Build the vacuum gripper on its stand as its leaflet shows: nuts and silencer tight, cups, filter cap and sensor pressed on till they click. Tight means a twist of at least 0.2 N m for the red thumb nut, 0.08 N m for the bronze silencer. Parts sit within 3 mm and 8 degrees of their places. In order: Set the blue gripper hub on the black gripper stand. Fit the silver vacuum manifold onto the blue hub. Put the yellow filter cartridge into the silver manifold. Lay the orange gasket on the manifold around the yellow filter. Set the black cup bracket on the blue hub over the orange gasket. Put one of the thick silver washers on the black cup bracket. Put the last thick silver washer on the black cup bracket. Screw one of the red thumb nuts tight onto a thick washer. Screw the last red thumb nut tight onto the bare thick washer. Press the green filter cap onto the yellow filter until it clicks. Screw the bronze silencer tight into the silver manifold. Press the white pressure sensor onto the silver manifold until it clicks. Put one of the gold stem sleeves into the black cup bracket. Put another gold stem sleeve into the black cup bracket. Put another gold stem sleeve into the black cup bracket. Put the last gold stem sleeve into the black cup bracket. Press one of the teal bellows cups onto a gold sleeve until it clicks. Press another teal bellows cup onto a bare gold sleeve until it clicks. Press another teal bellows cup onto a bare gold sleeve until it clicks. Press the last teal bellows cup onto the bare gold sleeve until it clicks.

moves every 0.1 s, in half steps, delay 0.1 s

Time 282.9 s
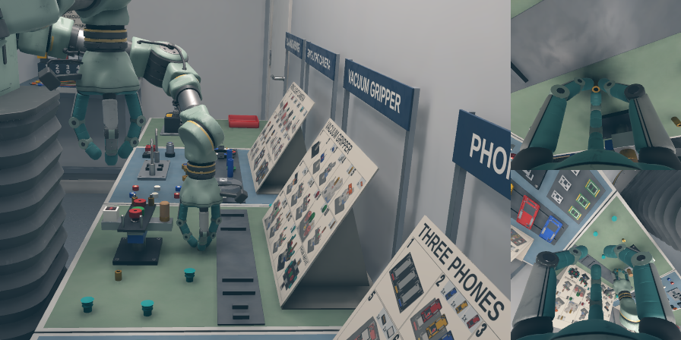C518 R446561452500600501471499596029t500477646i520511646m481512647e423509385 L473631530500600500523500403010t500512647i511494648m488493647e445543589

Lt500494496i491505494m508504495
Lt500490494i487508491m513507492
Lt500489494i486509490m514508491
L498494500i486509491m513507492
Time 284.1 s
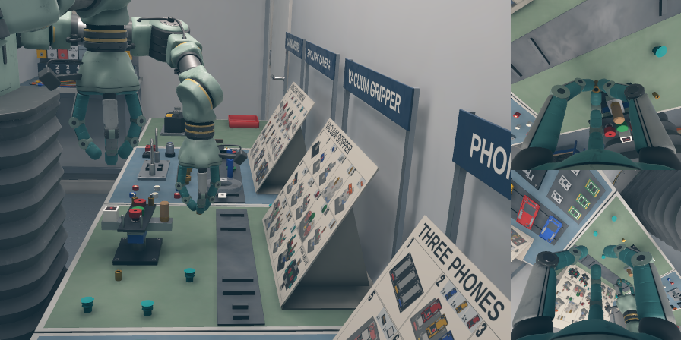C518 R446561452500600501471499596029t500477646i520511646m481512647e423509385 L471604529501600500520499402007t500512646i509494647m489494646e447525592

L403438426500510502500
L391464416500510502500
L389486414500510500500
L395502420500508500500i487509492m512507493
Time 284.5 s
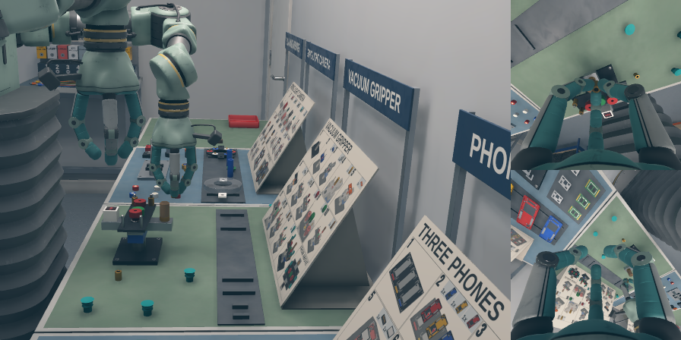C518 R446561452500600501471499596029t500477646i520511646m481512647e423509385 L456597516500600500514500401007t500512646i509494647m489494646e449521584

L418518441
L448528463
L473524484
hold
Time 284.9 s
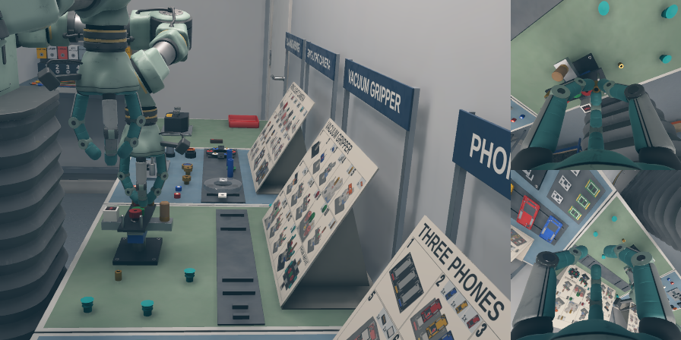C518 R446561452500600501471499596029t500477646i520511646m481512647e423509386 L446600508500600500512500401007t500512646i509495647m489494646e450524576

Lt500493496i491507494m508505495
L498500502500502500500
hold
Li492507495m508504496
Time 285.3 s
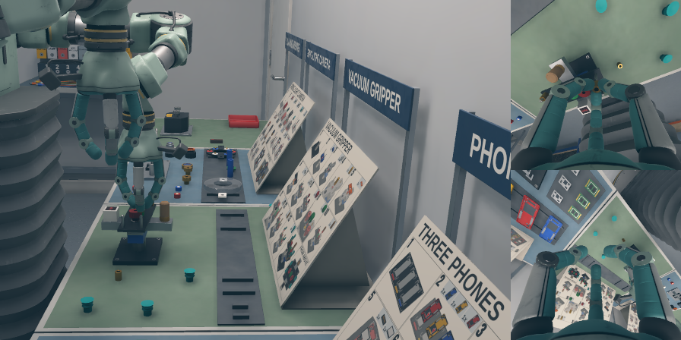C518 R446561452500600501471499596029t500477646i520511646m481512647e423509386 L446601508500600500511500401008t500513646i510495647m489495646e450525576

hold
hold
hold
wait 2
L496500502
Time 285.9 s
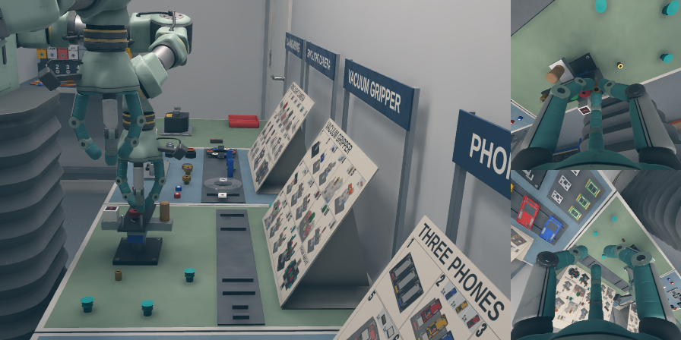C518 R446561452500600501471499596029t500477646i520511646m481512647e423509386 L446601508500600500511500401008t500512646i510495647m489494646e450525576

L496504504
L496508506
L496510506
L496512504
L496514502
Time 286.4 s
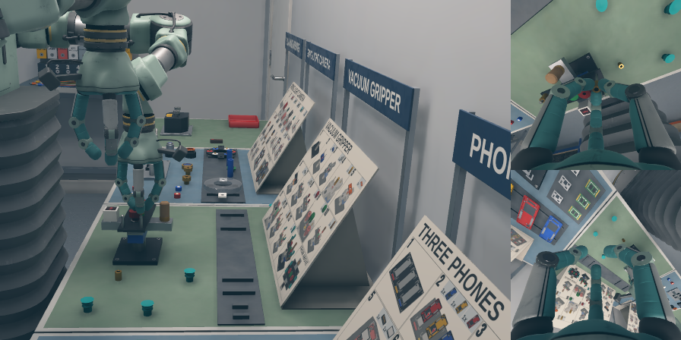C518 R446561452500600501471499596029t500477646i520511646m481512647e423509386 L446603509500600500511500401008t500512646i510495647m489494646e450526576

L498514500
L498514500
L498496502t500490496i489508493m510506495
Li488508493m511507494
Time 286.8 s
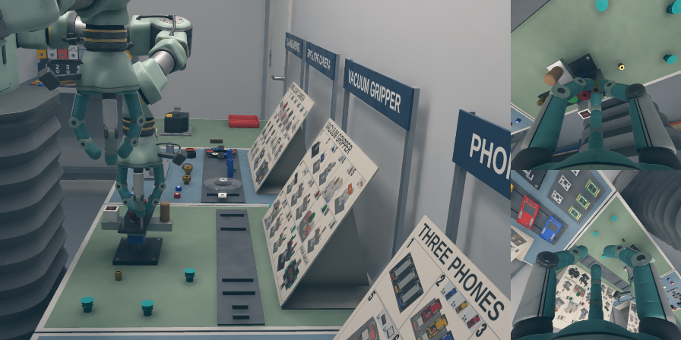C518 R446561452500600501471499596029t500477646i520511646m481512647e423509386 L446605508500600500511500401008t500512646i510495647m489494646e450527576

L496492504
Lt500490495
hold
hold
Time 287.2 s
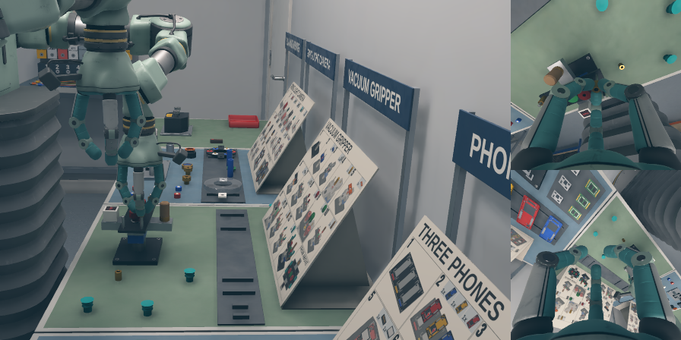C518 R446561452500600501471499596029t500477646i520511646m481512647e423509386 L446604509500600500511500401007t500512646i510495647m489494646e450526576

L498496502i488509492
L498492502t500489494i487509491m512507493
L500490500
hold
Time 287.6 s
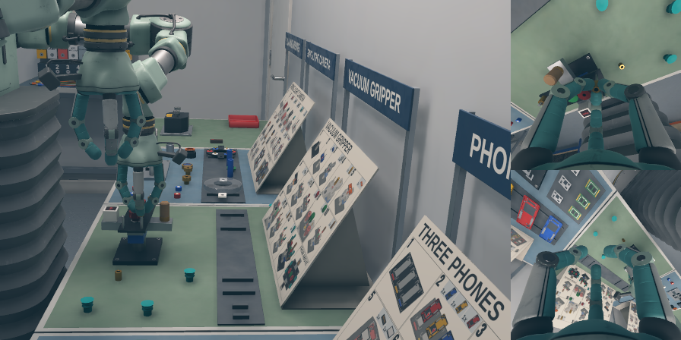C518 R446561452500600501471499596029t500477646i520511646m481512647e423509386 L446603509500600500511500401007t500512646i510495646m489494646e450526576

L500492500
hold
hold
hold
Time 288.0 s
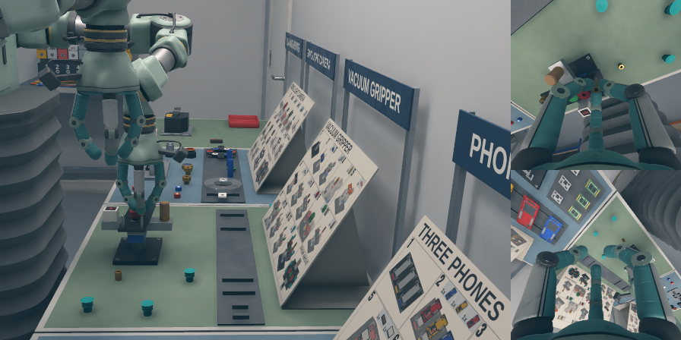C518 R446561452500600501471499596029t500477646i520511646m481512647e423509386 L446603508500600500511500401007t500512646i510495646m489494646e450526576

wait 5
L496500500500500498500
L496502500
L496504500
L496504502
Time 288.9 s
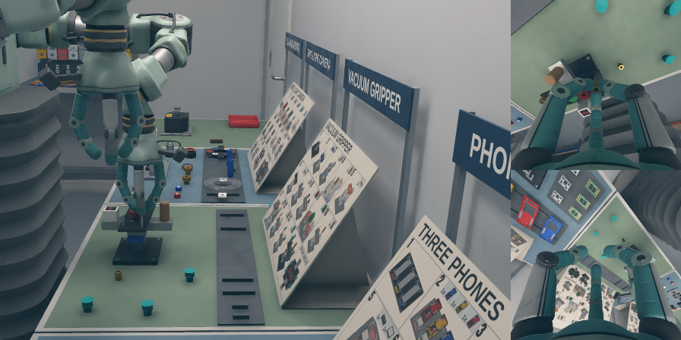C518 R446561452500600501471499596029t500477646i520511646m481512647e423509386 L446603508501600500511500401007t500512646i510495646m489494646e450526576

L498504502
L498506502
L498510502
L498512502
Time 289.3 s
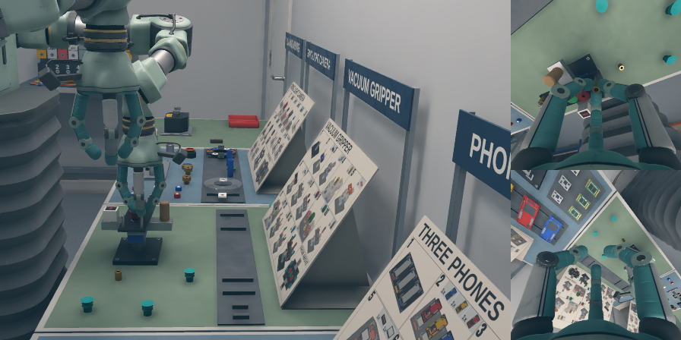C518 R446561452500600501471499596029t500477646i520511646m481512647e423509386 L446605508501600500511500401007t500512646i510495646m489494646e450527576

L496514502
L496514502
L496514502
L498514502
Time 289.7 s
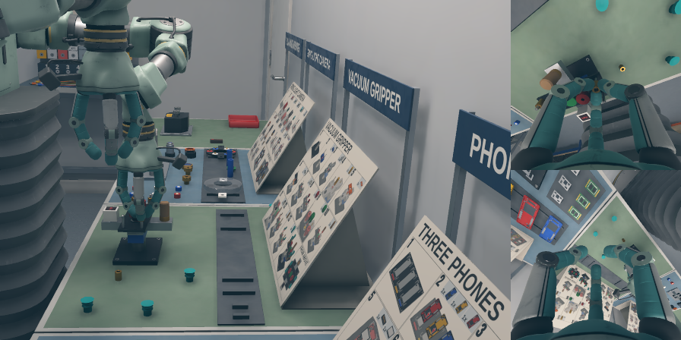C518 R446561452500600501471499596029t500477646i520511646m481512647e423509386 L446607508501600500511500401007t500512646i510495646m489494646e450528576

L498512502
L498512502
L498510502
Li488510492
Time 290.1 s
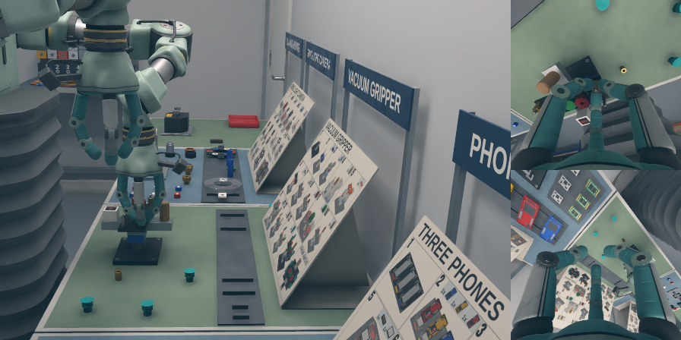C518 R446561452500600501471499596029t500477646i520511646m481512647e423509385 L446609508501600500511500401007t500512646i510495646m489494646e450530575

hold
L498500500
hold
hold
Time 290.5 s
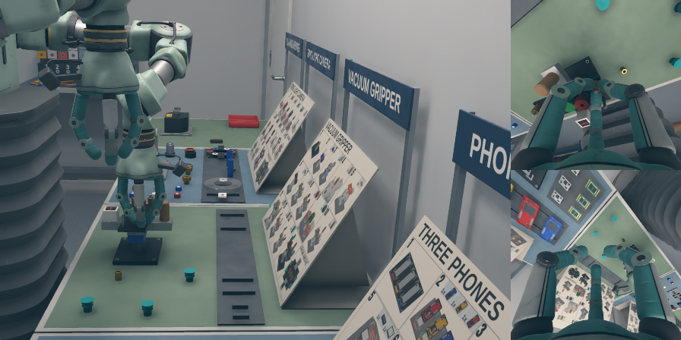C518 R446561452500600501471499596029t500477646i520511646m481512647e423509386 L446610508501600500511500401007t500512646i510495646m489494646e450530575

Rt500503500i498499500m502498500 Lt500491496i490508494m510506495
Rt500504499i495498499m505497498 Lt500497499i496503498m504502498
Rt500502500i499500500m502499500 Lt500501500i501500500m499500500
Rt500504499i495497498m505497498 Lt500502500i502499500m498499500
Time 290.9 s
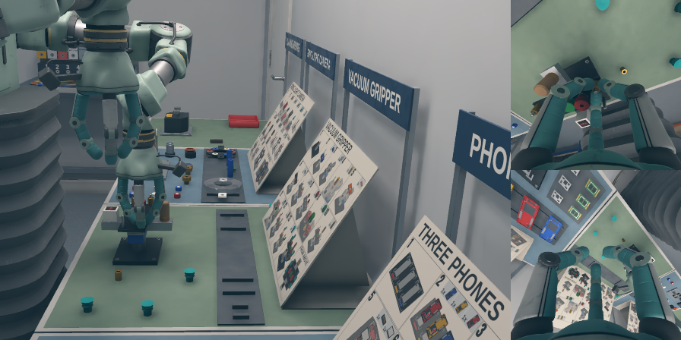C518 R446561452500600501471499596022t500480646i517510646m484509646e423509386 L446610508501600500511500401009t500513647i511494647m489494646e450530575

Rt500500501i501500501m499500501 Lt500503500i502499500m497499500
Rm499501501 Lm498499500
Ri502501501 Li501499500
Rt500499500 Li502498500
R496498504 L496494504t500501500m499499500
